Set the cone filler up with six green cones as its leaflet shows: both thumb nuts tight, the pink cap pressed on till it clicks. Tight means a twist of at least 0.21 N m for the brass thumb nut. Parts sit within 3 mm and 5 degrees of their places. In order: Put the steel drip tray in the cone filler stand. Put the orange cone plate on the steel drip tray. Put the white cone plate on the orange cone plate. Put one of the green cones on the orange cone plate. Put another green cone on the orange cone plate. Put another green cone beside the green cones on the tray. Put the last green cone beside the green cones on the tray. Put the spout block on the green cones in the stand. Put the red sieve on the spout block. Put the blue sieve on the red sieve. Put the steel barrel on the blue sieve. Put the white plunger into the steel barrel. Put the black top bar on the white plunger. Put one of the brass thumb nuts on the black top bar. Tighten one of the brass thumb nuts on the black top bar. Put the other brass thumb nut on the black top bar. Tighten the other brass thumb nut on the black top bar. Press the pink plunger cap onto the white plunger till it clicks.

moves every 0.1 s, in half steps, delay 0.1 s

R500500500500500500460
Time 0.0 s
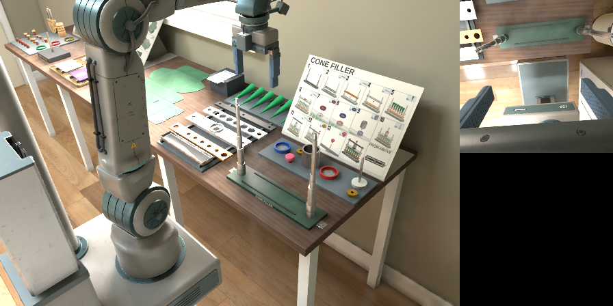C535 R512610485501600500565500424110e449549420

R496502505500498500460
R489504512500496500460
R481508518500490500480
R475512526500482500500
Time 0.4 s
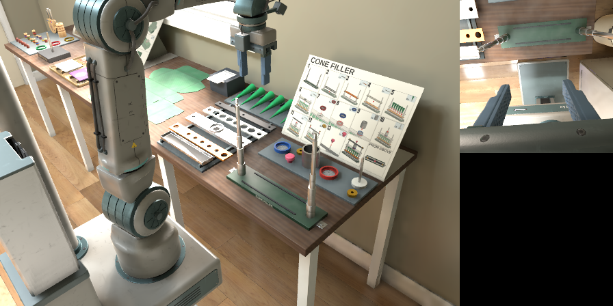C535 R509611487501600500568499426054e449549421

R468520533500472500500
R463528542500464500500
R454534550500456500500
R447542557500450500500
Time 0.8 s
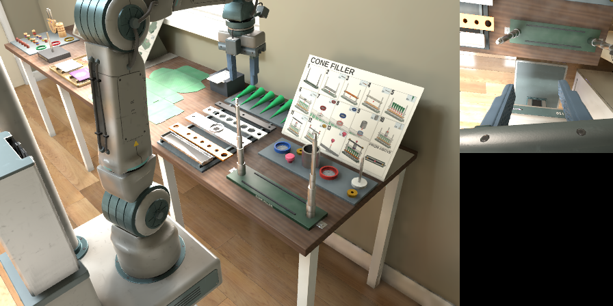C535 R501617496501600500585499447054e449549423

R442548561500448500500
R440552565502450501500
R440554565502452501500
R442556563500452500500
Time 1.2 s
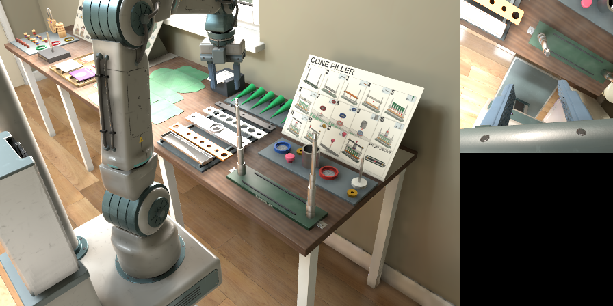C535 R487628510500600500598500483054e451550431

R440558562500452500500
R440558562500454500500
R443560562502454501500
R444562560502452501500
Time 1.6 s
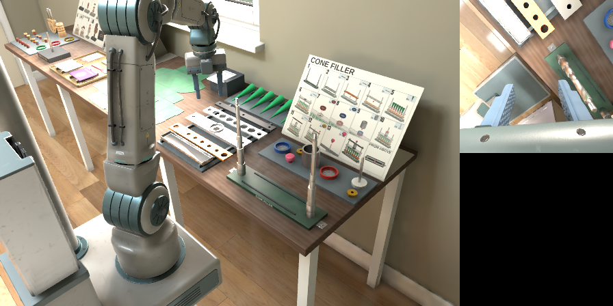C535 R474642524500600500598500519054e454554442

R444562558501452498500
R443562556501450498500
R447560552502454501500
R453558547502460501500
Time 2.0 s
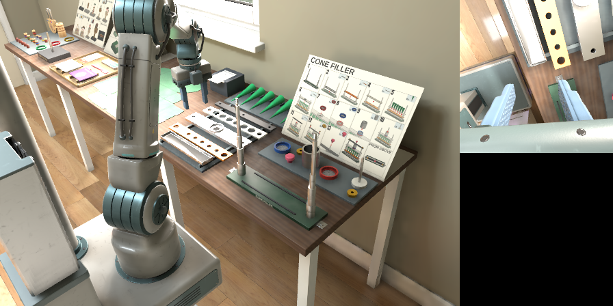C535 R461655536500600500585500553054e455559455

R459556544502472501500
R457556542500482500500
R460558539500490500500
R461560538
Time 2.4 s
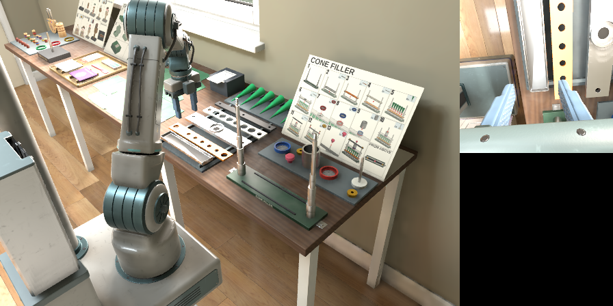C535 R452668545500600500575500566054e455567467

R471552530
R484538518
R493520508
R499508502
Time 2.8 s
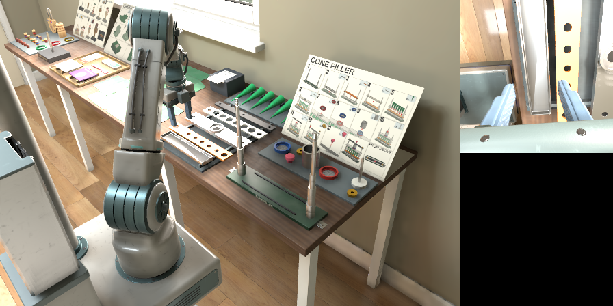C535 R447677550500600500575500566054e454572474

hold
hold
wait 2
R500510500
R500526500
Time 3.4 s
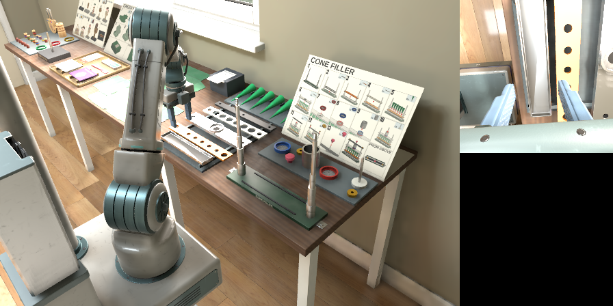C535 R447677550500600500575500566054e454572474

R500542500
R500554500
R500558500
R498558499
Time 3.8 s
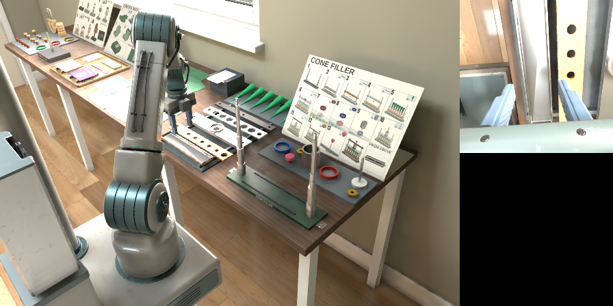C535 R447687550500600500575500566054e455577479

R498558499
R500558500
R502546501
R501530498
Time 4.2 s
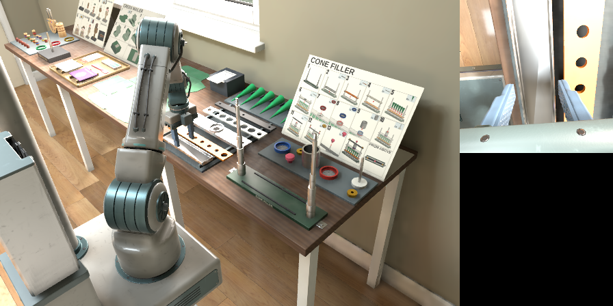C535 R447700550500600500575500566054e455582484

R501514498
R500504500
hold
hold
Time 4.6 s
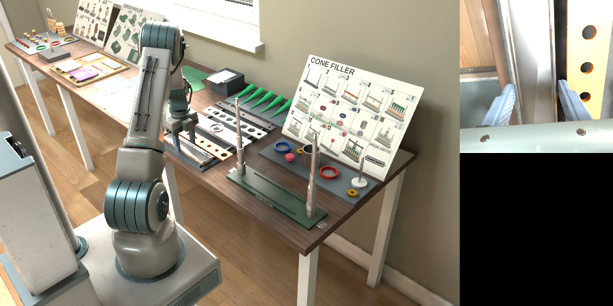C535 R447703550500600500575500566054e455583485

R500500500500500500460
R500500500500500500460
R500498500500500500490
R501500498500500500490
R501500498501500498490
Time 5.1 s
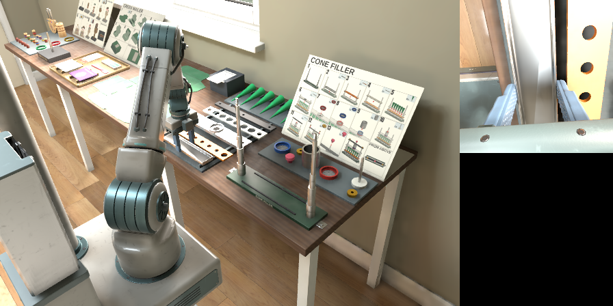C535 R447703550500600500575500566049e455583485

hold
R500500500500500500500
hold
hold
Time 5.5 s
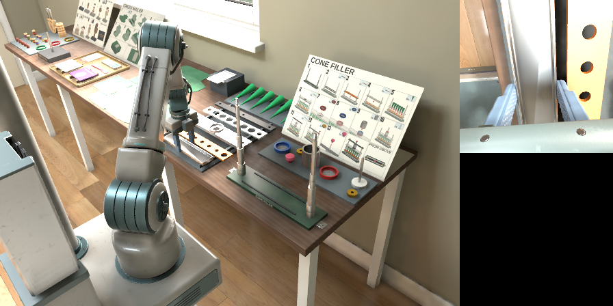C535 R447703550500600501575500566049e455583485

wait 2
R500486500
R501472498
R502460494
R505458488
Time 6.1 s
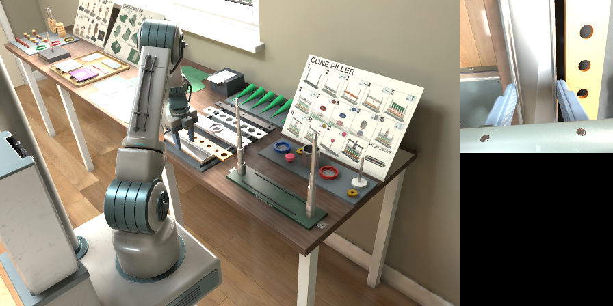C535 R447699550500600501575499566049e455580482

R515452465
R526450440
R536452423
R543458415
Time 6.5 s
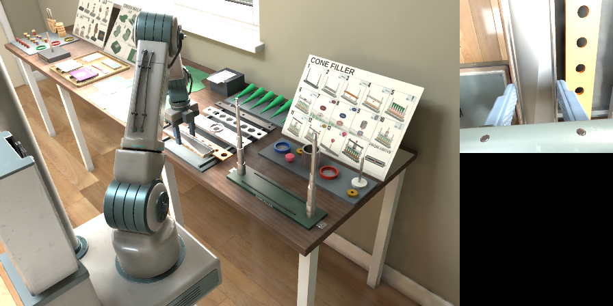C535 R452688540500600501575499566049e457570471

R549464410
R552468407
R556472408
R559476411
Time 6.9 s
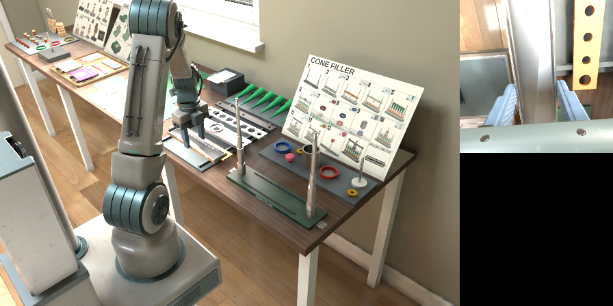C535 R462681521500600501575499566049e460559454

R561478412
R561480412
R562482414
R565484416
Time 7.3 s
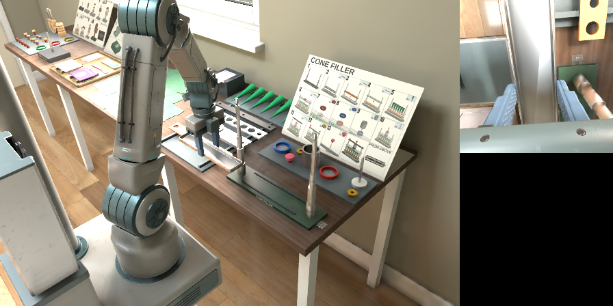C535 R476676501500600501575499566049e459554439

R571486422
R576488426
R582492431
R584496438
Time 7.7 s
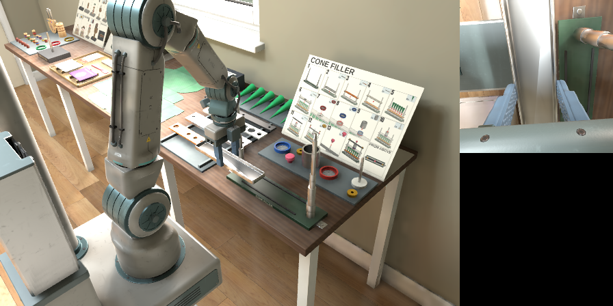C535 R492674484500600501575499566049e460551430

R578498457
R565500477
R548502500
R538502515
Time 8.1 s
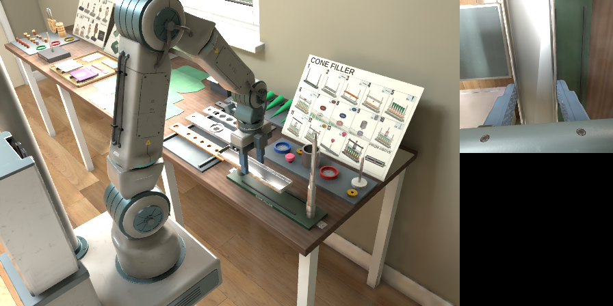C535 R507673477500600501575500566049e466553430

R539506531
R544512541e536520537
R541528538
R530546529
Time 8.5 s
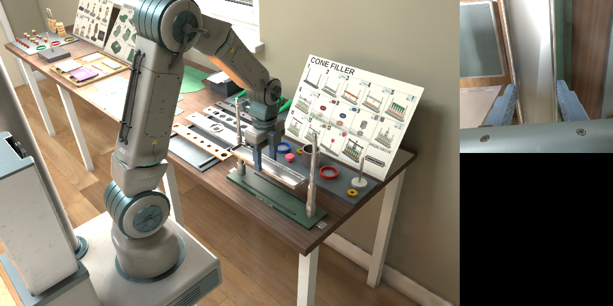C535 R516676483500600500575500566049e474557437

R520558517
R509562508
R502550501
R500534500
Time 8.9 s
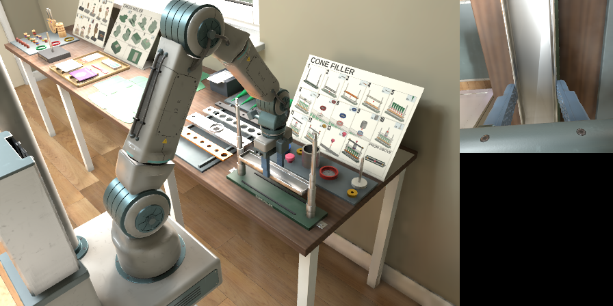C535 R520689487500600500575500566049e482563444

R500516500
hold
hold
R500512500
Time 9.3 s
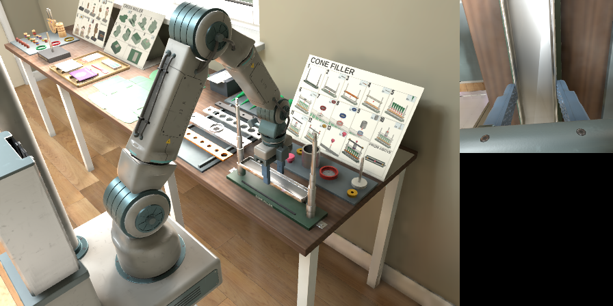C535 R520692487500600501575500566049e483564445

R500526500
R499540502
R499546502
R500540500
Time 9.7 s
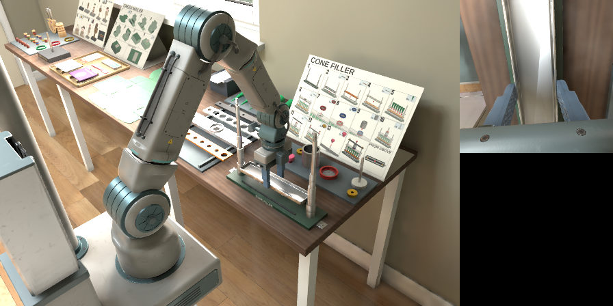C535 R520698487500600500575500566050e487568449

R501526498
R498516499
R498514499
R500508500
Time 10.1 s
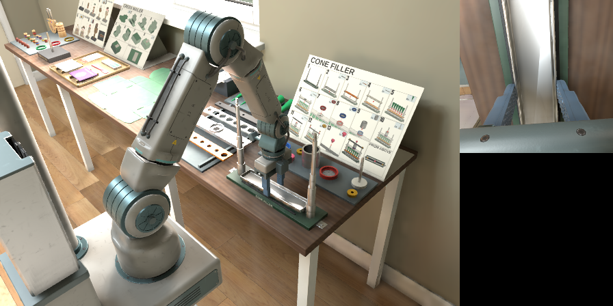C535 R520704487500600501575500566049e490570451

hold
hold
R500502500498500499514
R500502500498500499511
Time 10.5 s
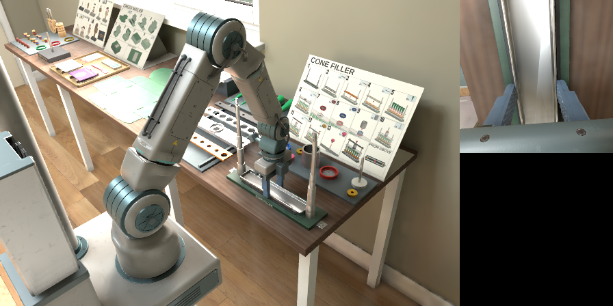C535 R520705487499600501575500566050e490571451

hold
hold
hold
hold
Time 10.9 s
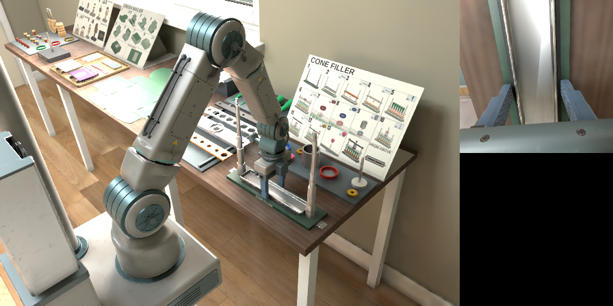C535 R520705487500600501575500566060e490571451

R500486500
R502474501
R506464511
R511458523
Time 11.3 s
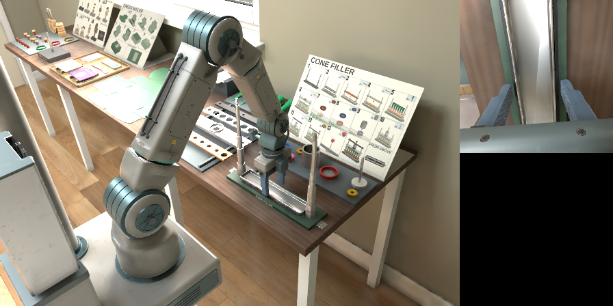C535 R520700488500600501575499566060e487568450

R516452549
R519450572
R514456587
R503462593
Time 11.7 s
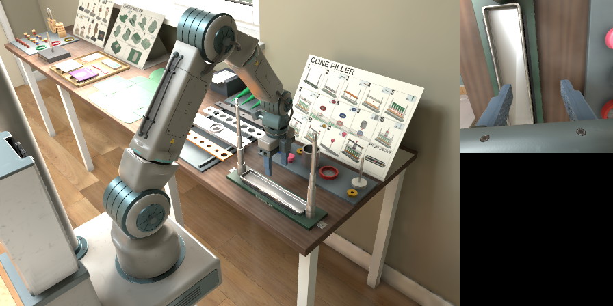C535 R524690502500600500575500566060e485568452

R491468596
R479476596
R465482594
R451486590e472518547
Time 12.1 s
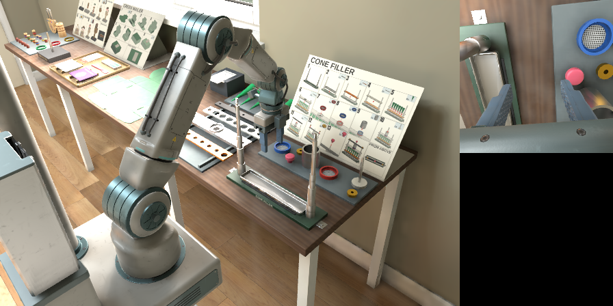C535 R519684523500600500575500566060e483573461

R440490583
R433496577
R427500569
R421504566
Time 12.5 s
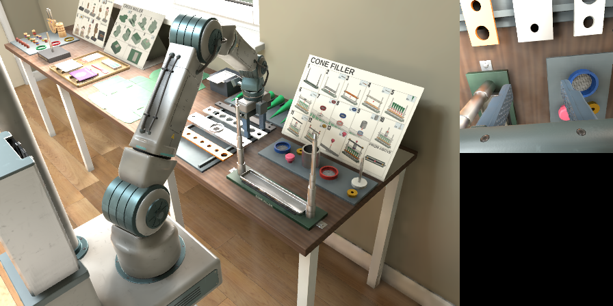C535 R505683540500600500575500566060e476576471

R416506559
R413510551
R411512544
R408516541
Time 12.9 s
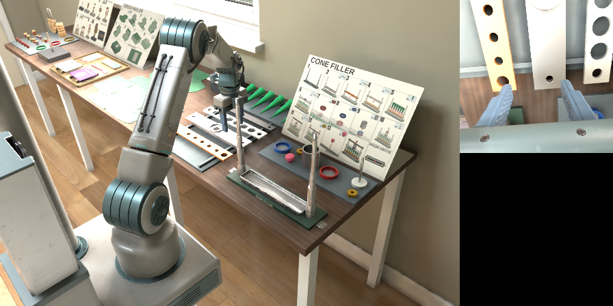C535 R486685552500600500575500566060e468580478

R406520537
R406524532
R414528525
R425532519
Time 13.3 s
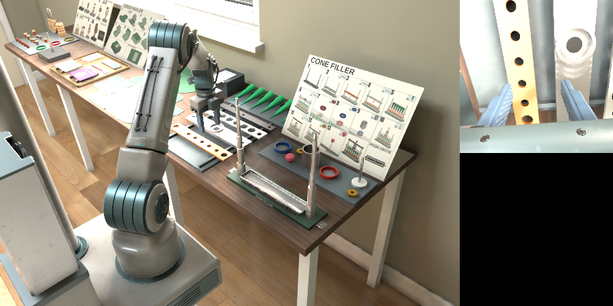C535 R466690559500600500575500566060e459583484

R450528512
R473524506
hold
R498504499
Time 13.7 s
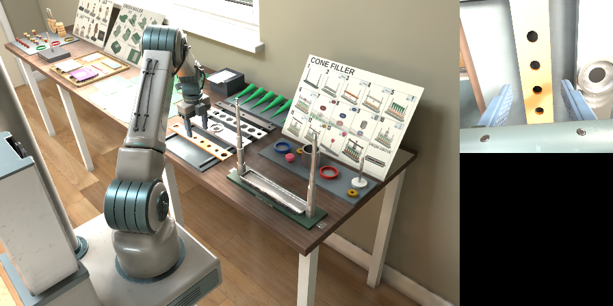C535 R458695561500600500575500566060e456586487

hold
R500500500
R502500501500500500495
R500508500
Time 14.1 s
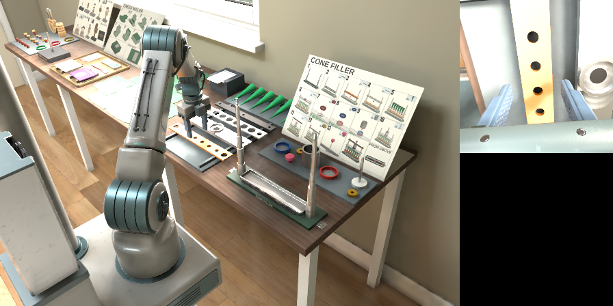C535 R458695561500600501575500566055e456586487

R500518500
R500532500
R502542501
R500536500
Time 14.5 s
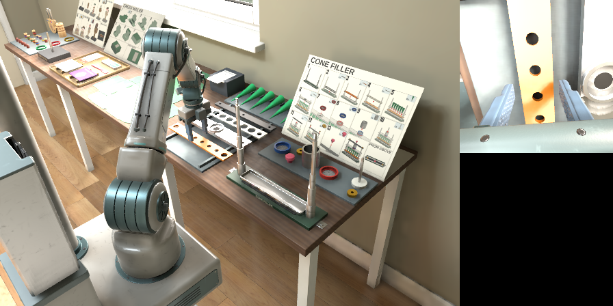C535 R458702561500600500575500566055e456590490

R500524500
R500510500
hold
hold
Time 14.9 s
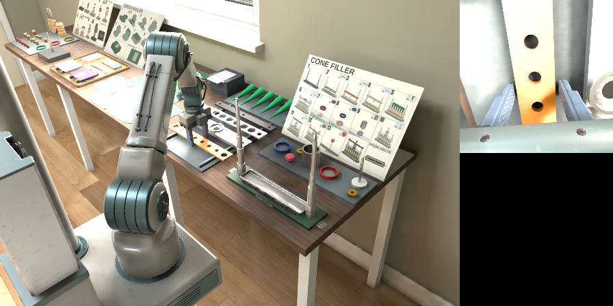C535 R458705561500600500575500566055e456591491

hold
R500500500500500500460
R500500500500500500460
R500500500500500500460
R501500498500500500490
R501500498500500500490
R500500500500500500490
R500500500
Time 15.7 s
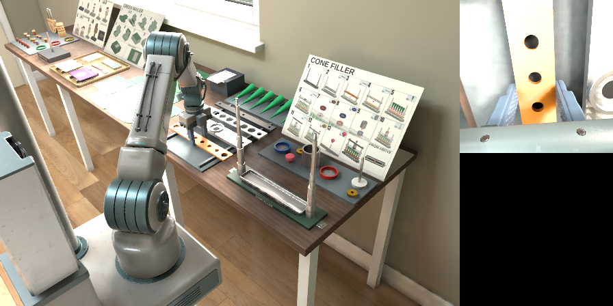C535 R458705561500600500575500566045e456591491

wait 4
R500486500
R500472500
R500462497500502500500
R501454493500506500500
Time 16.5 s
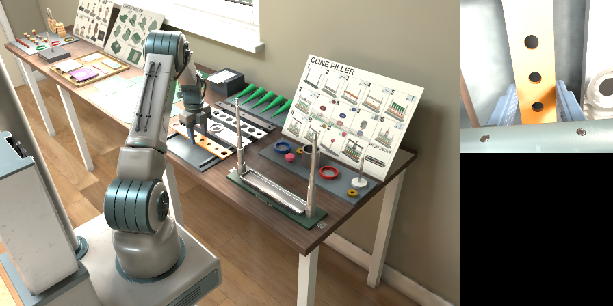C535 R458701561500600500575500566045e456589489

R505446486500512500500
R508436478500520500500
R512428468500530500500
R516422458500540500500e484442449
